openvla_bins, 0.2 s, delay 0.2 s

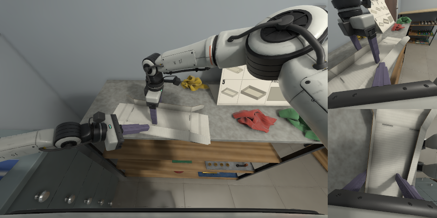R -34 22 574, 0 67 75, -17 73 -66, 99. L -80 83 496, 76 3 65, 47 66 -59, 0. Base. Head 0 49. Camera 1352, 0 -66 -75

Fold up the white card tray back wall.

128 128 128 128 128 128 199 125 127 120 128 128 128 0 128 128 128 128 128
